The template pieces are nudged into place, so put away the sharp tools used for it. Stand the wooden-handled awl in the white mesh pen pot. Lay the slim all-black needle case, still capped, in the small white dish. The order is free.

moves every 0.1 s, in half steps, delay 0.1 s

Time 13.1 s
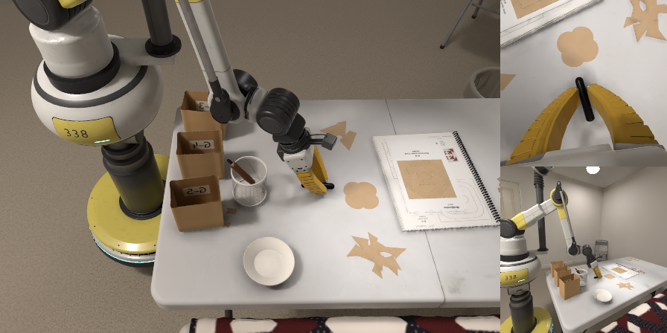C553 R541698383545589491480500402014e469557409

hold
R495486493500500500506
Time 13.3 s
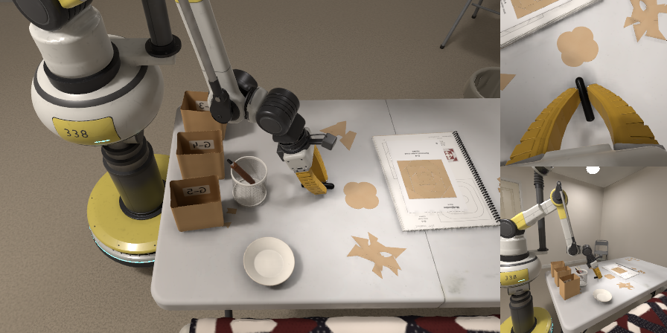C553 R541698383545589490480500402014e469557409

R490470484
R478452467
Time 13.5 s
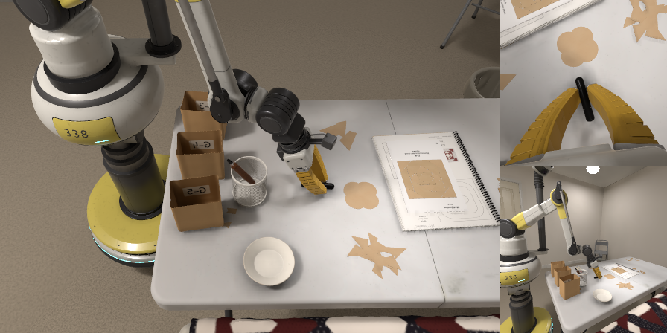C553 R541697382545589490480500402014e468556409

R467444449
R455454432
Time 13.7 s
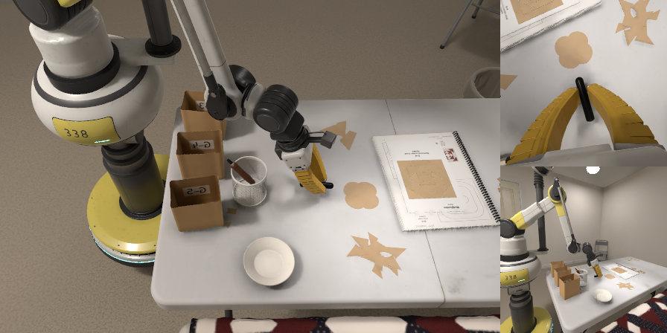C553 R539692379545589491480500402014e465552408

R448470418
R443484412
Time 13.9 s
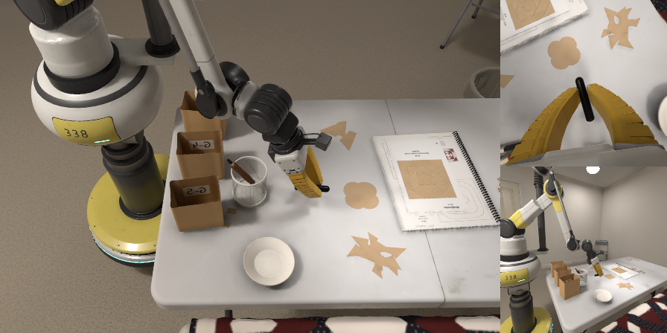C553 R534687372545589491480500402014e459547405

R440490409
R440498409
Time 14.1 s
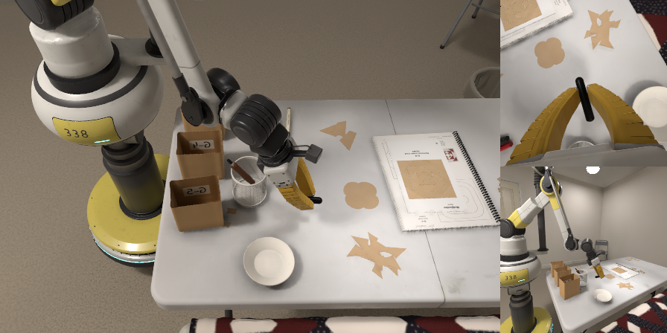C553 R528685362545589491480500402014e455546400

R442504410
R445508413
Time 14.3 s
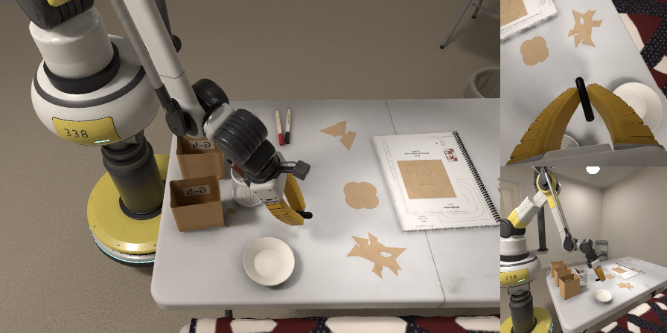C553 R522684352545589491480500402014e450546395

R450510422
R462510442
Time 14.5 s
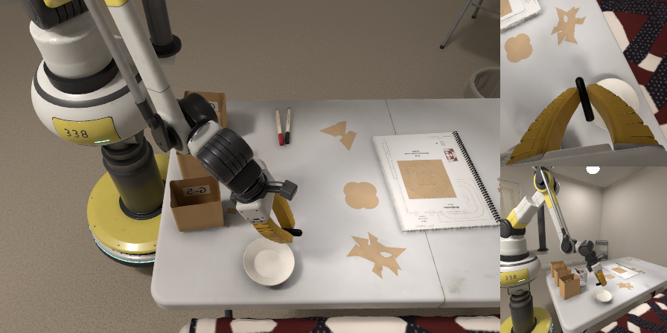C553 R516685342545589491480500402014e447547390

R475508461
R488504480
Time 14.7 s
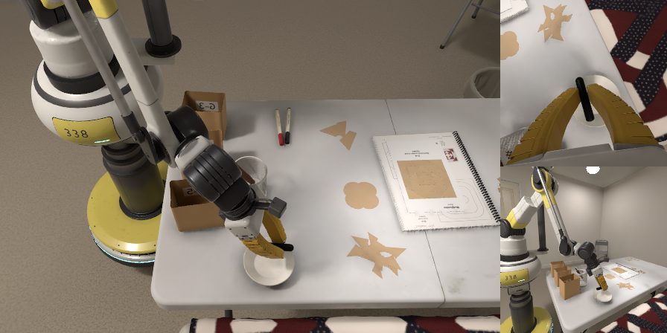C553 R511686334545589491480500402014e444549385

hold
hold
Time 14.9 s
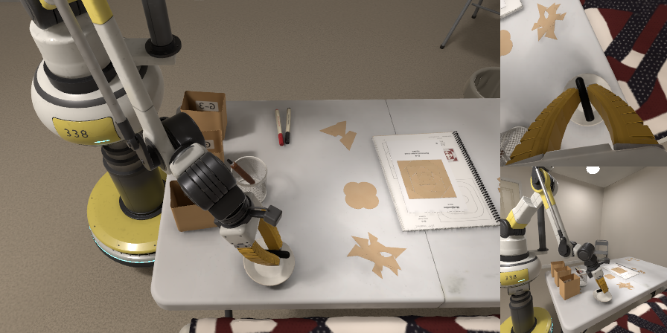C553 R510687333545589491480500402014e444550385

hold
R500510500
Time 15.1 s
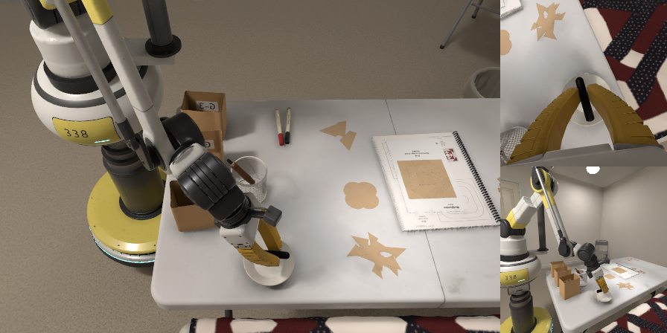C553 R510687333545589490480500402014e444549385

R500522500
R500528497
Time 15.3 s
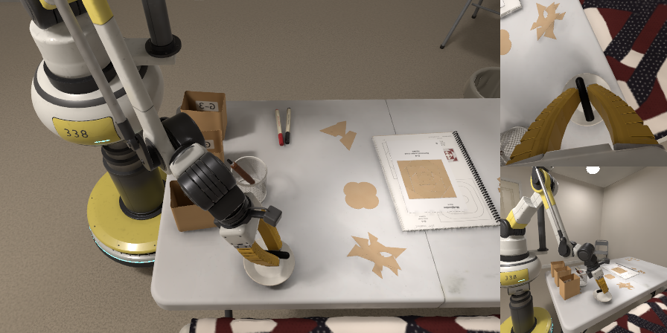C553 R510687333545589490480500402014e444550384

R500528497502500501500
R498524499
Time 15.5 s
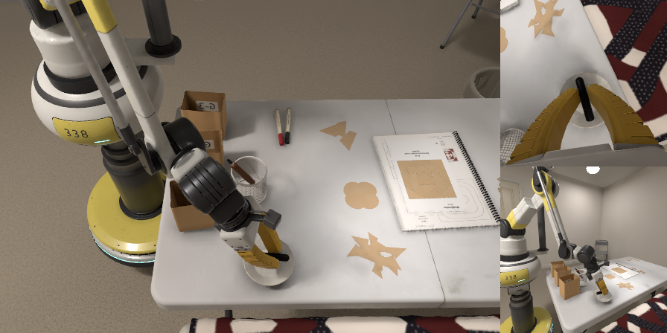C553 R510690333545589490480499402014e445552383

R500520500500500500518
hold
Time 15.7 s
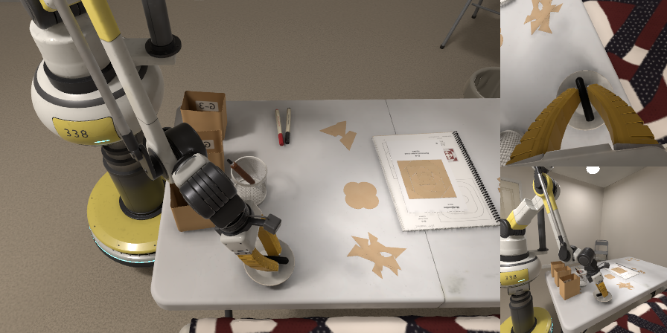C553 R510693333545589491480500402014e446555382

R500502500
hold
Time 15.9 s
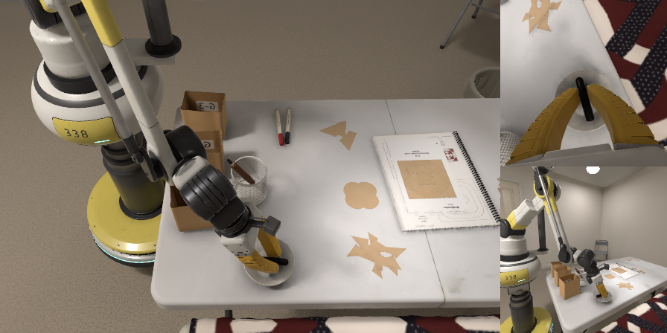C553 R510694333545589491480500402014e446556381

hold
hold
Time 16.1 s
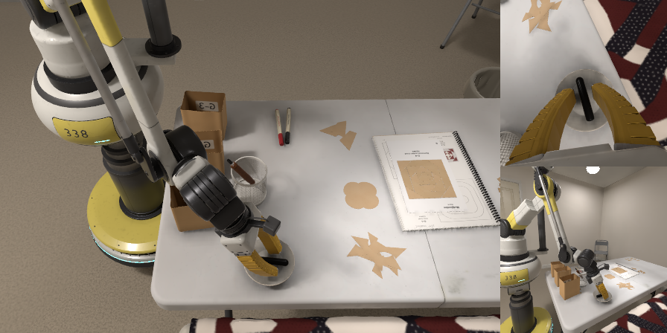C553 R510694333545589491480500402031e446556381

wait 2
R500488500
R499472502500500500540
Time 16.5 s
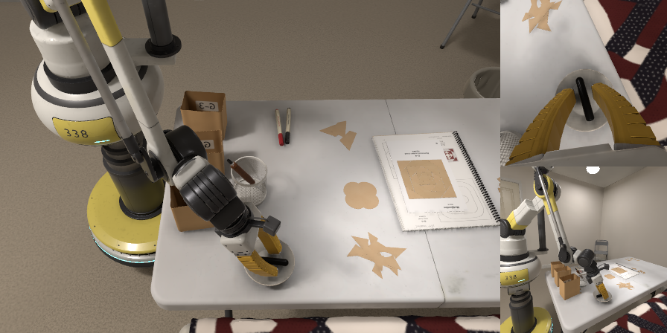C553 R510694333545589491480500402031e446556381

R496452502500500500540
R493436502500500500540
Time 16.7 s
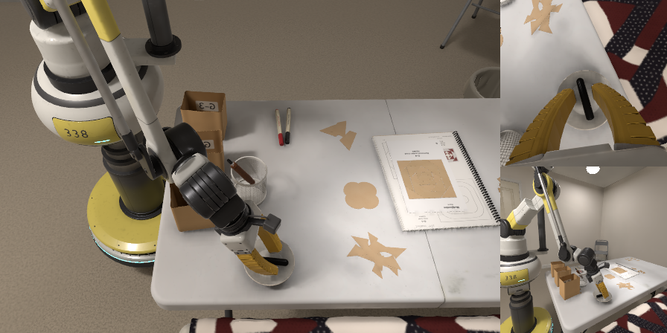C553 R510692333545589491480500402031e445553382

R487422503500500500540
R485414503500500500540
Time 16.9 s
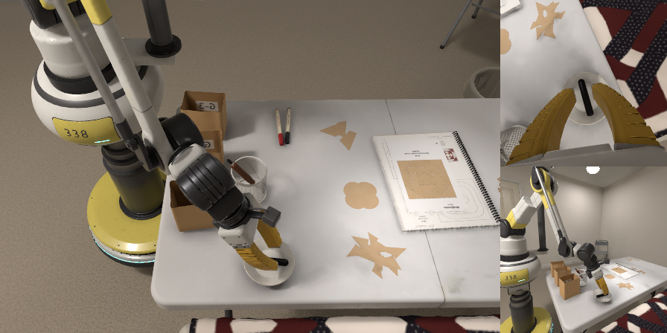C553 R509683333545589491480500402040e441545388

R485414503500500500540
R486426504500500497540
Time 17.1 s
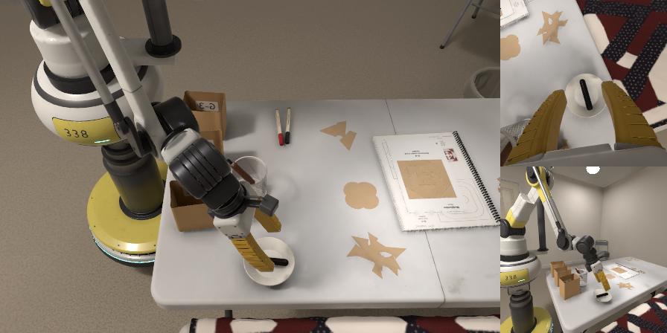C553 R507673333544589491480500402076e436538392

R490444502
R493464502
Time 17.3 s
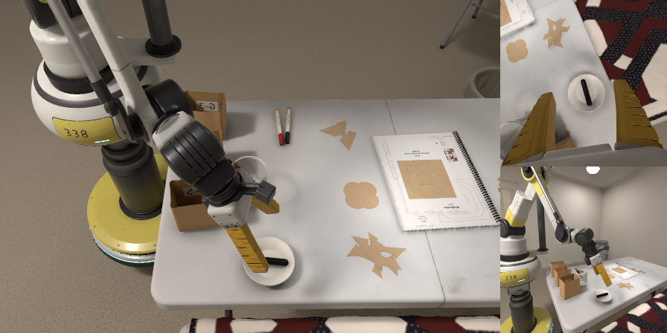C553 R506667333545589491480500402110e434535394

R497484500500500500500
R500496500
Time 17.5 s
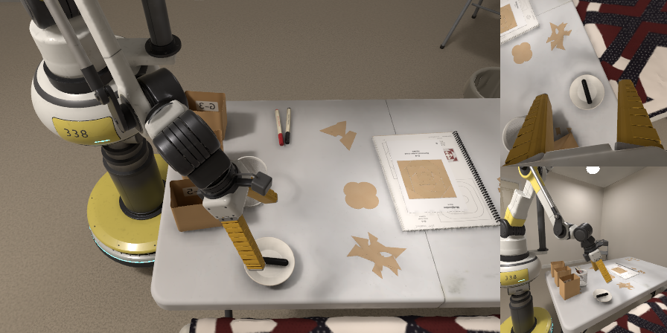C553 R505663334545589491480500402111e432533397

hold
hold
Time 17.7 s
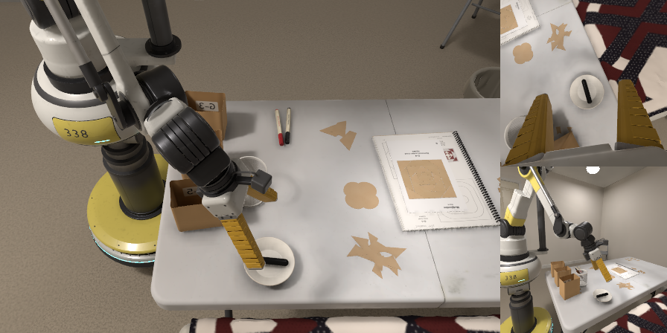C553 R505662334545589491480500402111e432532397

hold
hold
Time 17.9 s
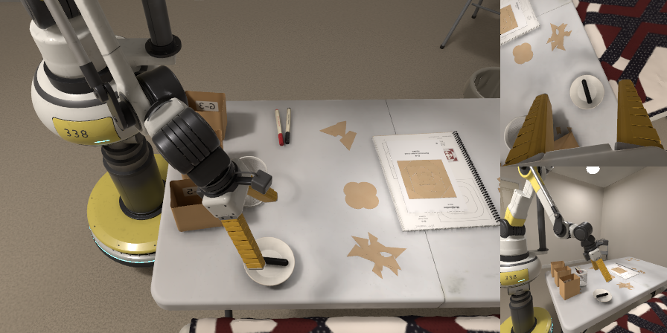C553 R505662334545589491480500402111e432532397

hold
hold
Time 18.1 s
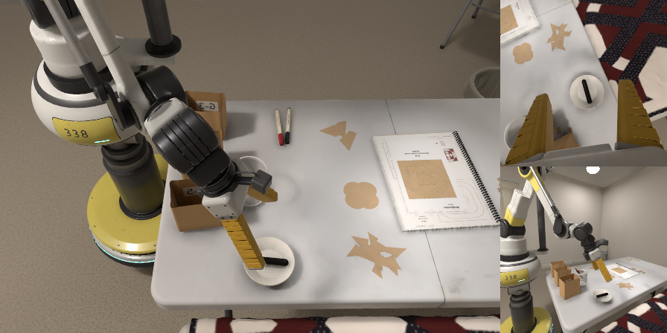C553 R505662334545589491480500402111e432532397

hold
hold
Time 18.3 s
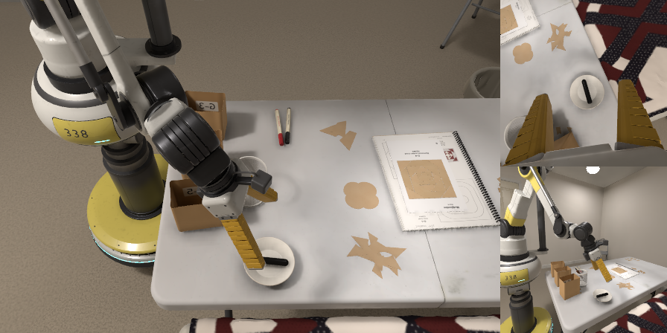C553 R505662334545589491480500402111e432532397

hold
hold
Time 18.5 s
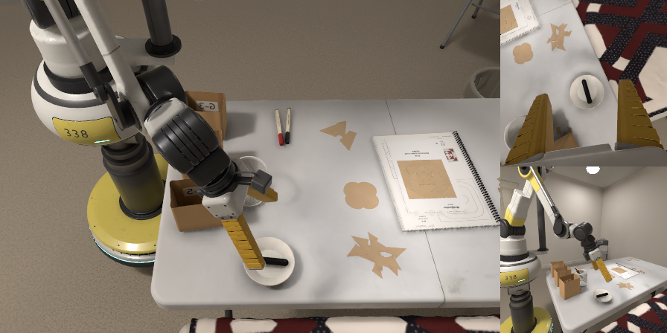C553 R505662334545589491480500402111e432532397

done
